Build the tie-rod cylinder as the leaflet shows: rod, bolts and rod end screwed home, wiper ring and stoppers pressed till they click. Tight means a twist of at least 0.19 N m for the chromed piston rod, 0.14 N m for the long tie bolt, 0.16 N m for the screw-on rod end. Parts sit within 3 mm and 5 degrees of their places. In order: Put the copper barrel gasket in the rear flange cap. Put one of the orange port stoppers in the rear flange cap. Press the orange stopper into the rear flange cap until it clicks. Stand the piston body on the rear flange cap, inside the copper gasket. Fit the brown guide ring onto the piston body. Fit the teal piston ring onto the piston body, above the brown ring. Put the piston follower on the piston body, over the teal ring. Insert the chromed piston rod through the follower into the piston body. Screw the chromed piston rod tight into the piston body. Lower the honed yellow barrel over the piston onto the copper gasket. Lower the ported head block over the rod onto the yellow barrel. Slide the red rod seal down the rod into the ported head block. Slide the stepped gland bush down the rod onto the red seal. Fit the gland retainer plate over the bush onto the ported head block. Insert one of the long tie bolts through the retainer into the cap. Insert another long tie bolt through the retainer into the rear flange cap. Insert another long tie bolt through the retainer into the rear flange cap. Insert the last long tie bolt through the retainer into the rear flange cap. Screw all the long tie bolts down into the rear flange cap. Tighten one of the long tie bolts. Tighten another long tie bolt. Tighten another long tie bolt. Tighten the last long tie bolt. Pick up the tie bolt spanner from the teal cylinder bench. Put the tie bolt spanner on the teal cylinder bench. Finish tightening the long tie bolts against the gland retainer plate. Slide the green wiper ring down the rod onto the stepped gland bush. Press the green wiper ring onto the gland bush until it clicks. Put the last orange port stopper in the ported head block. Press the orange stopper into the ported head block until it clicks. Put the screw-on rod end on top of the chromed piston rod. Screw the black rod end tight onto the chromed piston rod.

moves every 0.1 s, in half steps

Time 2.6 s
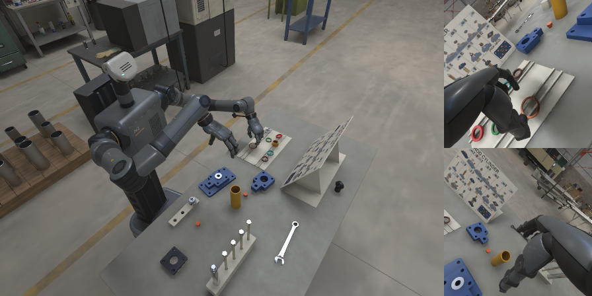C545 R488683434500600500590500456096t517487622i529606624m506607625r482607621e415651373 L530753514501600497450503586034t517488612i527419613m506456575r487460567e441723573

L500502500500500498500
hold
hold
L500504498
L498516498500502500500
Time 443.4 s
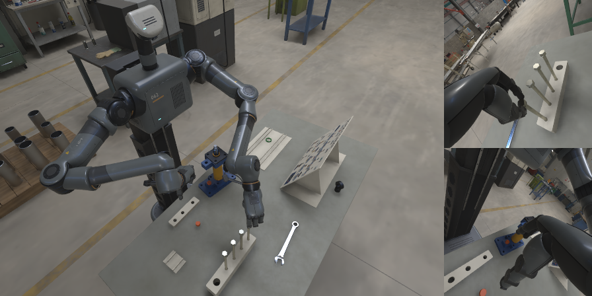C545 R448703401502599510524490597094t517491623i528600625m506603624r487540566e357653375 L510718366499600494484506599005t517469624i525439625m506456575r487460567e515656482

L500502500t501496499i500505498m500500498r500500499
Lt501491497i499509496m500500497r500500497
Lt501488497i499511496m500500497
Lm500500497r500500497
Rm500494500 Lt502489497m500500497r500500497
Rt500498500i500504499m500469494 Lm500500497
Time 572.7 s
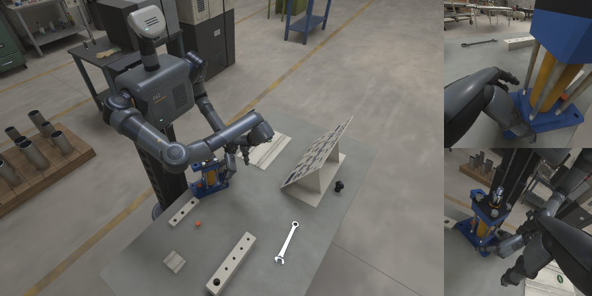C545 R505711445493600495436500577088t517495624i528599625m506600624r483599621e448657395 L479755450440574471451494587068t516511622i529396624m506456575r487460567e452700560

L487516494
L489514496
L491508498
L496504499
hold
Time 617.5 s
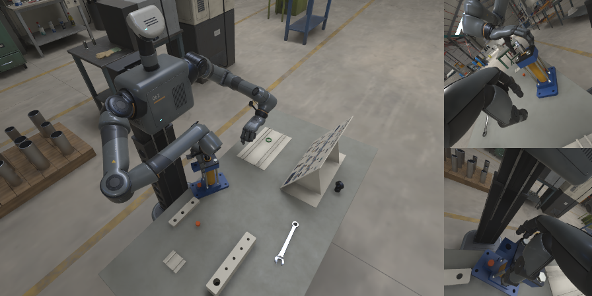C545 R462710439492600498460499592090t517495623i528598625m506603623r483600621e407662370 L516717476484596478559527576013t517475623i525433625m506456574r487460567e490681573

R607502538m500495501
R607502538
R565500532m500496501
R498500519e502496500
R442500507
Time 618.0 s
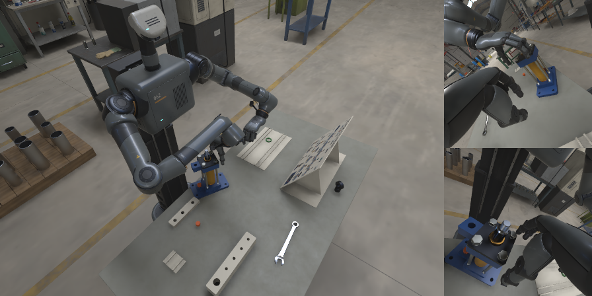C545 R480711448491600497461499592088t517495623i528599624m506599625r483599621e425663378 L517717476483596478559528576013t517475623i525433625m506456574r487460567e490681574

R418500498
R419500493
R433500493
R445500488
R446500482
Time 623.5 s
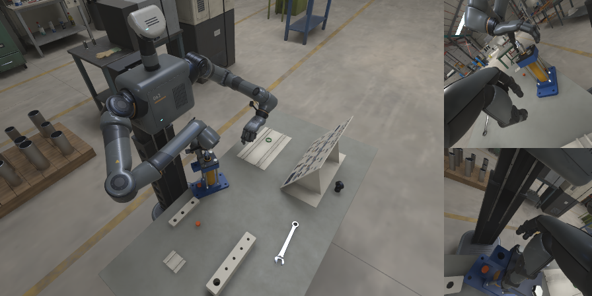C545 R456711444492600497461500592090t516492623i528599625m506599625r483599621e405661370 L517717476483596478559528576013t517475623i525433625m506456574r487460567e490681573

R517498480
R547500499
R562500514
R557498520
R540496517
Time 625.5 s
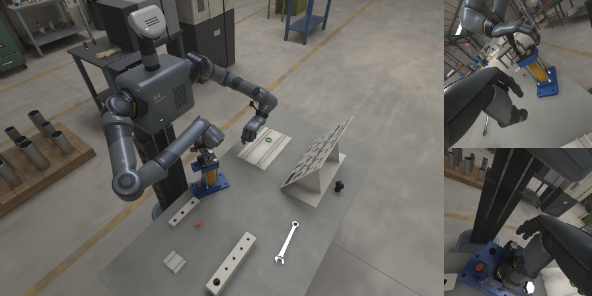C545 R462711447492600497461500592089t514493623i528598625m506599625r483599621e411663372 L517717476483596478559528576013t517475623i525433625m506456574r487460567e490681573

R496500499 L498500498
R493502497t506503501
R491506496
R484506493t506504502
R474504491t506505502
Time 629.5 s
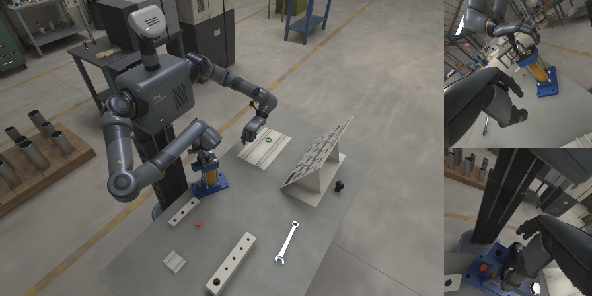C545 R460711445492600497461500592093t514490622i528598625m506599625r483599621e407662370 L517717476483596478559528576013t517475623i525433625m506456574r487460567e490681573

R473498487t503506501
R499498484t501502500
R526498487t499499500
R549498501
R558500517e558502513
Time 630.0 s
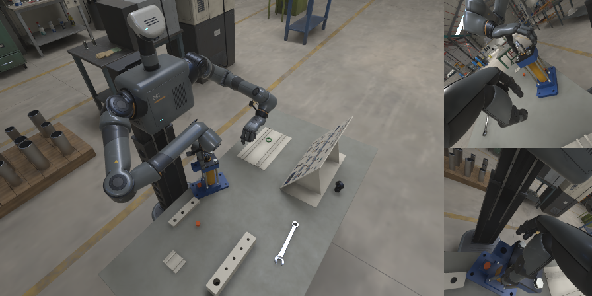C545 R461711442492600497461500592088t517495624i528598625m506599625r483599621e407662370 L517717476483596478559528576013t517475623i525433625m506456574r487460567e490681573

R544500526
R519500527
R493502516
R474502505
R469500496
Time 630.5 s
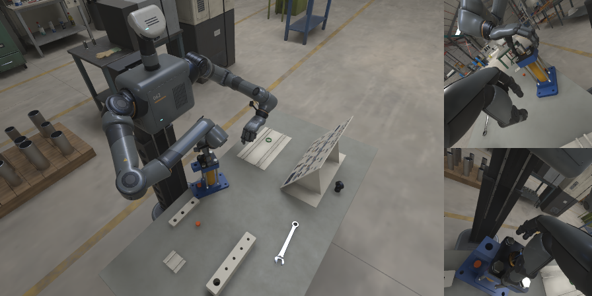C545 R464711447492600497461500592088t517494624i528598625m506599625r483599621e413662372 L517717476483596478559528576013t517475623i525433625m506456574r487460567e490681573

R470500492
R471500489
R471500489t502503501
R469500490t503505501
R475498487t502506501
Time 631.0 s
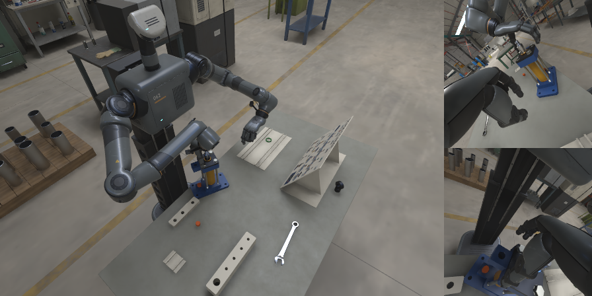C545 R458711445492600497461500592090t516492623i528598625m506599625r483599621e405661370 L517717476483596478559528576013t517475623i525433625m506456574r487460567e490681573

R499498484t501502500
R524498487t500499500
R547498501
R560500515
R552498518
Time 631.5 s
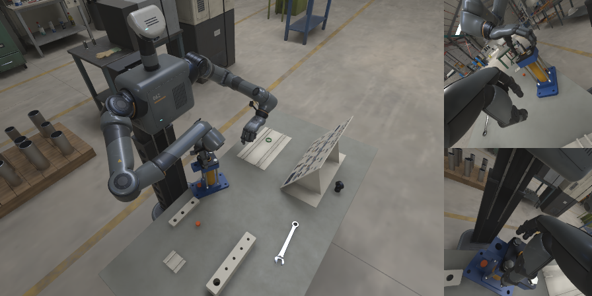C545 R464711443492600497461499592088t517495624i528598625m506599625r483599621e411662371 L517717476483596478559528576013t517475623i525433625m506456574r487460567e490681573

R536496515
R518498509
hold
hold
hold
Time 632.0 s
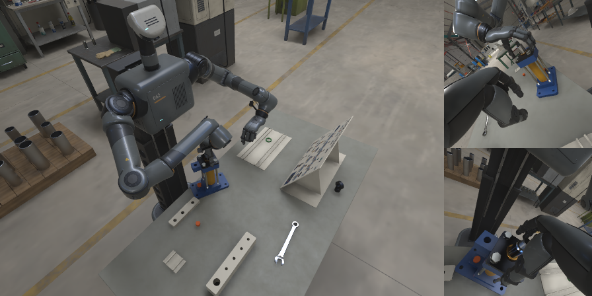C545 R469710446492600497461500592088t517495624i528598625m506599625r483599621e416662373 L517717476483596478559528576013t517475623i525433625m506456574r487460567e490681573

R474494491
R445490480
R420490467501500496500
R411490460503500495500
R435496468503500495500
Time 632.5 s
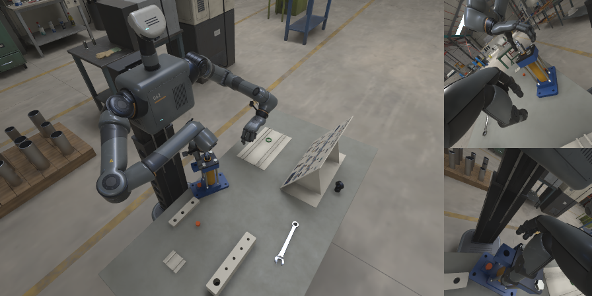C545 R454708439494600498461500592088t517495624i528598625m506599625r483599621e398658368 L517717476483596478559528576013t517475623i525433625m506456574r487460567e490681573

R471502479501500496500
R491504485502498498500
R491504487502498498500
R489504486501500496500
R485504487501500496500
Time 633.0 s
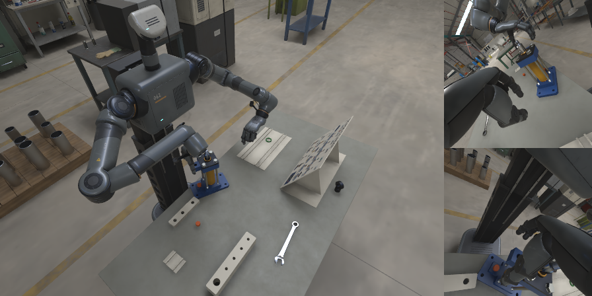C545 R449709435498600499461500592088t517495624i528598625m506599625r483599621e389655366 L517717476483596478559528576013t517475623i525433625m506456574r487460567e490681573

R485504487503500495500
R487504486503500495500
R490504492501496496500e473516507
R494502503503490493500e472590536
R495500497503494493500e458656579
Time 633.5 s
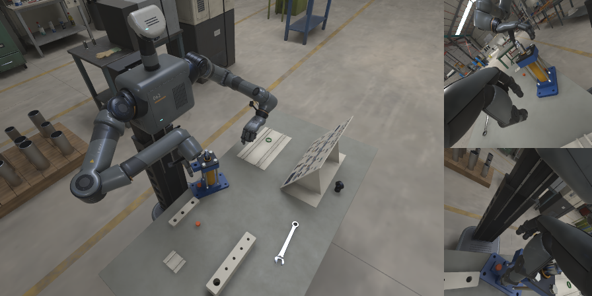C545 R446710432504600502457499590088t517495624i528598625m506599625r483599621e381662369 L517717476483596478559528576013t517475623i525433625m506456574r487460567e490681573

R484512469502508491500e429652607
R474538440507510482500e399578589
R475556436510504476500e402512554
R493558453508502476500
R513546475505500483500
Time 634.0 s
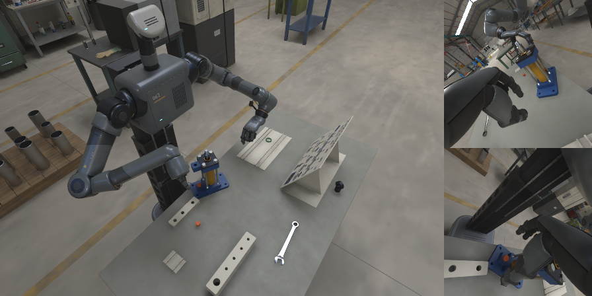C545 R442720420521597510461499592088t517495624i528598625m506599625r483599621e359681388 L516717476483596478559528576013t517475623i525433625m506456574r487460567e490681573

R521524494
R521504504
R518498507
R516500507
R522500508
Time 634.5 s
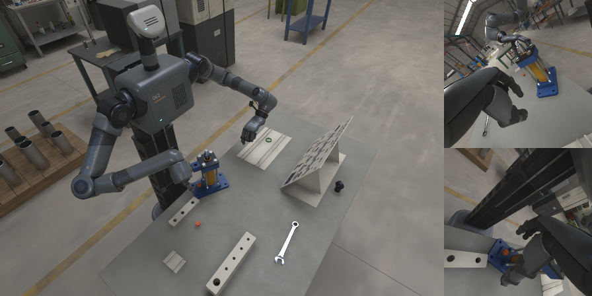C545 R446723420523597511459500591088t517495624i528598625m506599625r483598621e363683388 L516717476484596478560527576013t517475623i525433625m506456574r487460567e490681573

R528500509
R534500510
R537500511
R537500511r500501501 L509504506
R526500507
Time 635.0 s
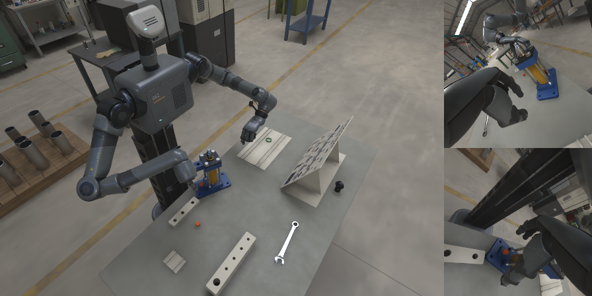C545 R450723421523597511458500591088t517495624i528598625m506599625r483599621e367684387 L516717476484596478560527576013t517475623i525433625m506456574r487460567e490681573

L502500502
L502500500
Rr500499500
hold
L504502501
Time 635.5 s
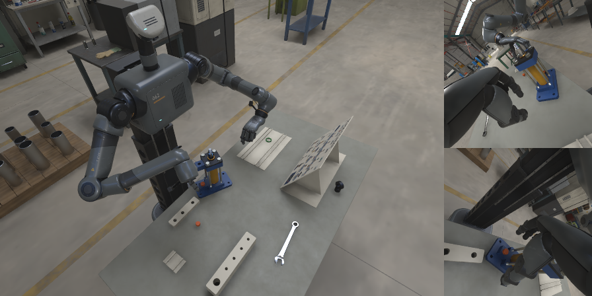C545 R451723421523597511458500591088t517495624i528598625m506599625r483600621e368685387 L516717476484596478559527576013t517475623i525433625m506456574r487460567e490681574

R515500505
R522500506
R528500507
R534498510
R541498510r500498501
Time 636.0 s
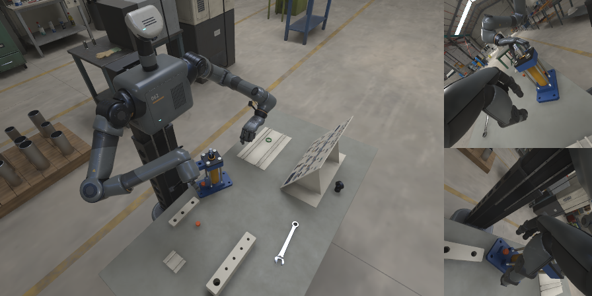C545 R452723421523597511457500590088t517495624i528598625m506599625r483600621e371685387 L516716476484596478560527576013t517475623i525433625m506456574r487460567e490681573

R543498512
R537500511r500498501
R528500509
R522500506
Rr500499500
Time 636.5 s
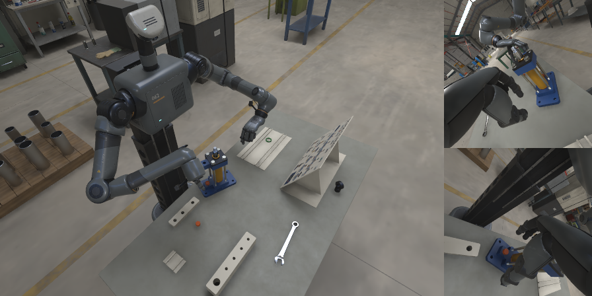C545 R458723422523597511457500590088t517495624i528598625m506599625r483599621e375686387 L516717476484596478559527576013t517475623i525433625m506456574r487460567e490681573

R515500505
hold
hold
R509500502
R502500498
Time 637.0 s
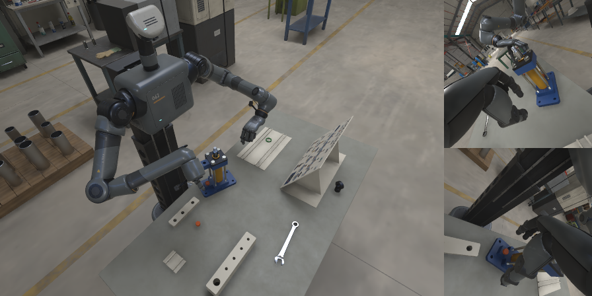C545 R457723422523597511458500591088t517495624i528598625m506599625r483599621e375686387 L516717476484596478559527576013t517475623i525433625m506456574r487460567e490681573

R493494493
R484488491
R482470491499500504500 L498500498
R487450496496494509500r500501500e517480474
R499428506492486512500e549454448
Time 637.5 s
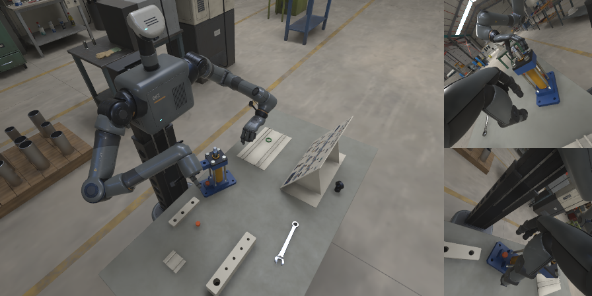C545 R454716420521597509458500591088t517495624i528598625m506599625r483598621e373683384 L516717476483596478559528576013t517475623i525433625m506456574r487460567e489681573

R510414518491478516500e576428428
R520418531491472518500e602424435
R526430542491468516500e616432455
R533446553492468514500e623440474
R534458559492468512500e624444490
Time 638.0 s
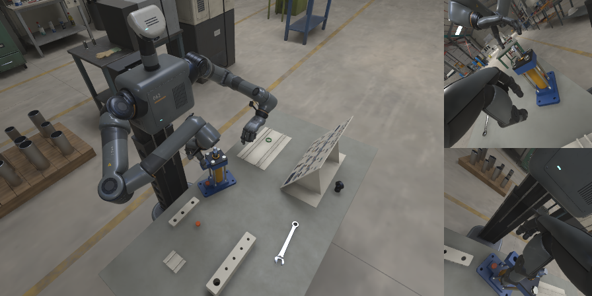C545 R459696430505600504436501577088t517495624i528598625m506599625r483599621e400665370 L517717476483596478559527576013t517475623i525433625m506456574r487460567e490681573

R533470553494472509500e604450500
R526480542495480507500e578454505
R515490524498488502500e544472504 L500500500
hold
hold
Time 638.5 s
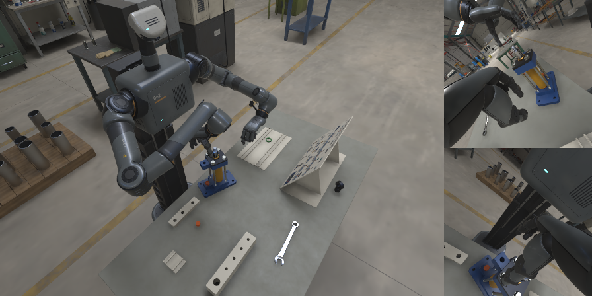C545 R465692439500600500424500565088t517495624i528598625m506599625r483599621e419656371 L517717476483596478559528576013t517475623i525433625m506456574r487460567e490681573

hold
hold
Rt500499500i500501500m500496500
Rt499497499i500503500m500481495r501488500
Rt499495499m500456479r503460488
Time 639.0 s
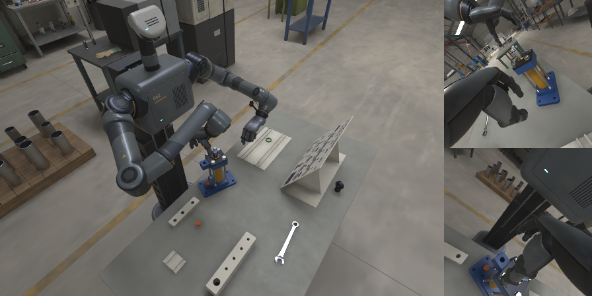C545 R465692439500600500424500565084t517493623i529601625m506586622r483592621e418656371 L517717476483596478559528576013t517475623i525433625m506456574r487460567e490681573

Rt500494498i500502500m500451458r504446464
Rt500495499i500503500m500468459r503458450
Ri500504499m500488476r501480462
Rm500497493
Rm500499495r500499493
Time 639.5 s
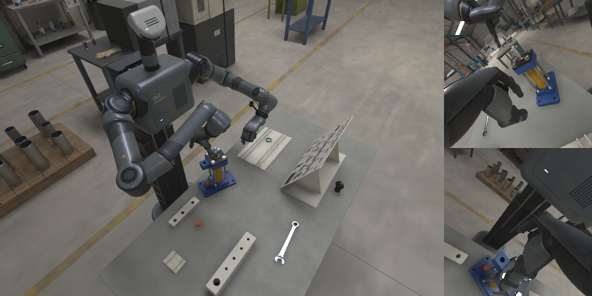C545 R465692438500600500424500565070t517487622i529604624m506544579r487539571e418656371 L517717476483596478559528576013t517475623i525433625m506456574r487460567e490681573

R500500502t500501501i500498501r500501495
R506500509500494500500t500507502i499493501e517486503
R514500520500486500500t500511502i499488501e536474507
R522500530500478500500t500514501i499488499e555478520
R528502539500472500500i499490495e567480530
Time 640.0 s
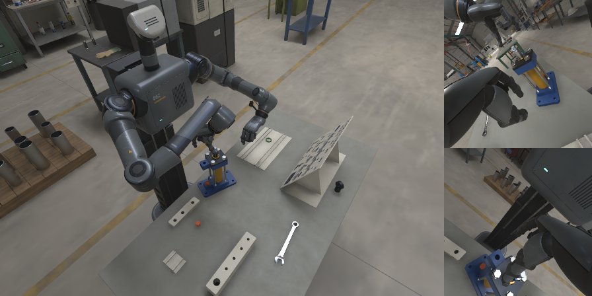C545 R468692444500600500417500555052t517498624i528590625m506544575r487541567e425652374 L517717476483596478559527576013t517475623i525433625m506456574r487460567e490681573

R531504545500468500500i499490488e572472535
R531504545500466500500t500502499i499489485e573466541
R528506541500468500500t500501496i499490489e568464544
R528510539500468500500t500506492i499490495e559466543
R527520535500468500500t500512485i499490499e556468548
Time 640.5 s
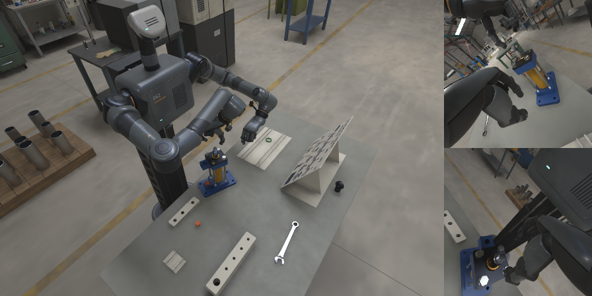C545 R476694455499600500404499527034t517508619i526573609m506544575r487541567e444643385 L517717476483596478559527576013t517475623i525433625m506456574r487460567e490681573

R525530532500468502500t500510486i499495499e550474549
R521544524501470504500t500509491i499496500e544482550
R518558517499470506500t500509497e538490550
R512560508499478504500t500506500i500498500e528496541
R505550503500490502500t501501499i500496499m500500499r500500499e515502524
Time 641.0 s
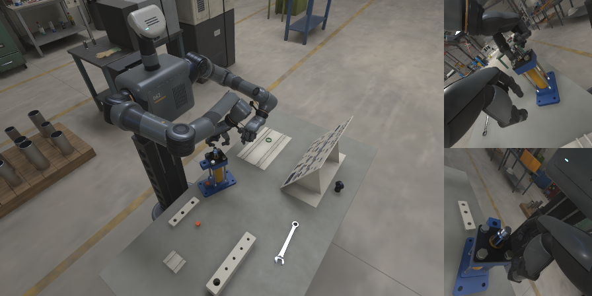C545 R481707460494600499400494503018t517521608i526567609m506544575r487541567e455639399 L517717476483596478559528576013t517475623i525433625m506456574r487460567e490681573

R500530500t500501500i500500499m500499500r500499500
Rt500503499i500501500
Rt500504500
R500500500500500500500t500501499i500499500
R500500500t500501500i500500501m500501500
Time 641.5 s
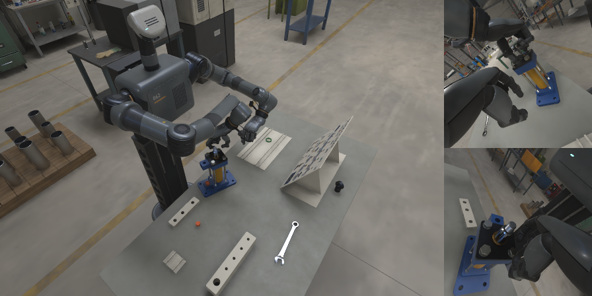C545 R481711460494600499400494502014t517524607i526567609m506543575r487540567e456640400 L517717476483596478559528576013t517475623i525433625m506456574r487460567e490681573

Rt500501500
R500504500i500501500
R502512500
R502516500
R500516500
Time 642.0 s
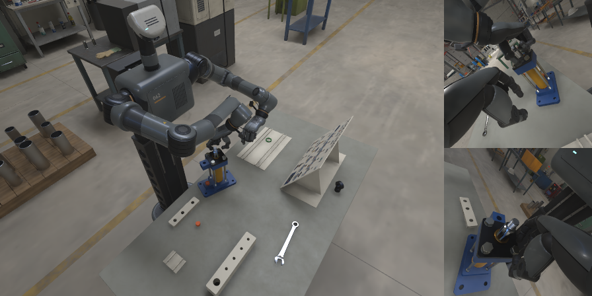C545 R481713460494600499400494502014t518525607i526567609m506544575r487540567e456642400 L517717476483596478559528576013t517475623i525433625m506456574r487460567e490681573

R500514500
R500510500
hold
R500502498
hold
hold
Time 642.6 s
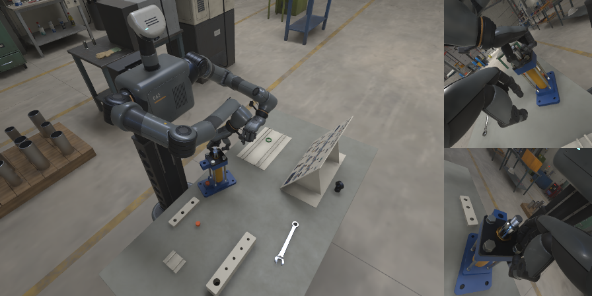C545 R481715460494600499400494502014t518525607i526567609m506544575r487540567e456643400 L517717476483596478559528576013t517475623i525433625m506456574r487460567e490681573

hold
Rt500504500i500496500
Rt500505500i500495500
hold
R498500500t500499500i500499500
Rt501501499i500498499m500500498r500501499
Rt501503498i500497498m500500497r500500497
Rt501504498i500496498m500500497
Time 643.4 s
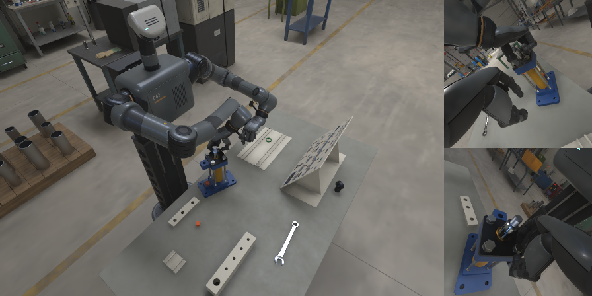C545 R481715460494600499400494502011t517527608i525564609m506544573r487540566e456643400 L517717476483596478559528576013t517475623i525433625m506456574r487460567e490681573

Rt501505499m500500497r500500497
Rm500500497r500500497
Rm500500497r500500497
Rm500500497r500500497
Rt501504498m500500497r500501497
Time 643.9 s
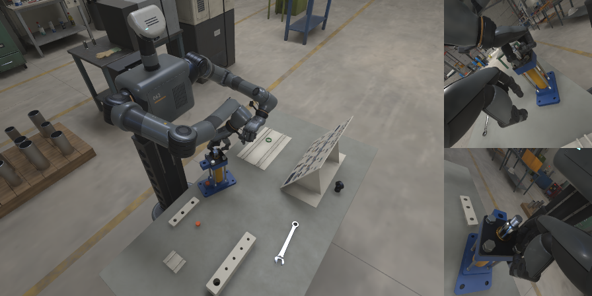C545 R481715460494600499400494502010t517527608i525563608m506544569r487540561e456643400 L517717476483596478559528576013t517475623i525433625m506456574r487460567e490681573

Rm500500497
Rm500500497
Rr500501499
hold
Rr500501499
Ri500497499
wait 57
R498500500500500492500
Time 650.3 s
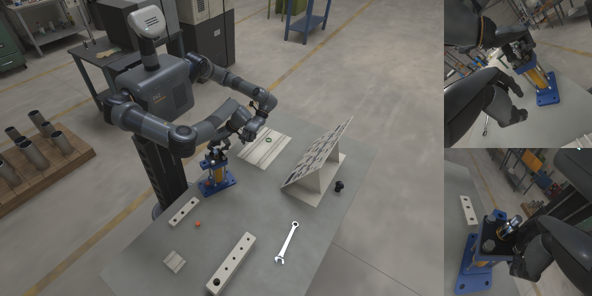C545 R481715460494600499400494502010t517528608i525563609m506544565r487542558e456643400 L517717476483596478559528576013t517475623i525433625m506456574r487460567e490681573

R498498498503500485500
R498498498505500485500
R498500500504500487500i500496499
R500500502502500491500
Rt500502500
